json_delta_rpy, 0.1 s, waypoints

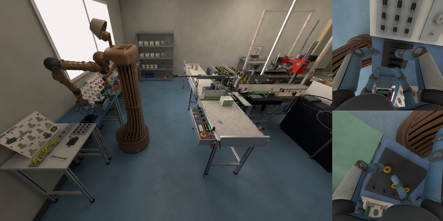R 382 -367 56, -11 3 -99, 28 96 0, 36, tips 0 -28 179, 145 0 159, 0 28 179, -144 0 159. L 387 387 196, 0 0 -100, 61 79 0, 66, tips 0 42 179, 43 0 179, 0 -43 179, -43 0 179. Base. Camera -602 1650 1101, -1 -82 -58, -100 1 0

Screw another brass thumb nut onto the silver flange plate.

{"right": {"position": {"x": -0.1, "y": 1.8, "z": 0.4}, "rotation": {"roll": 0.1, "pitch": -0.4, "yaw": -0.3}, "grip": 0.18, "thumb": {"thumb_x": 0.0, "thumb_y": 0.2, "thumb_z": -0.7}, "index": {"index_x": 1.0, "index_y": 0.0, "index_z": -0.8}, "middle": {"middle_x": 0.5, "middle_y": -0.3, "middle_z": -0.6}, "ring": {"ring_x": -1.4, "ring_y": 0.0, "ring_z": -1.5}}, "left": {"position": {"x": 0.1, "y": 0.3, "z": -0.1}, "rotation": {"roll": -0.1, "pitch": -0.1, "yaw": 0.3}, "thumb": {"thumb_x": 0.0, "thumb_y": 0.1, "thumb_z": 0.0}, "index": {"index_x": -0.3, "index_y": 0.0, "index_z": 0.0}, "middle": {"middle_x": 0.0, "middle_y": -0.1, "middle_z": 0.1}, "ring": {"ring_x": -0.8, "ring_y": 0.0, "ring_z": 0.2}}, "base": {"forward": -0.5, "left": 0.2, "turn_left": 0.0}}
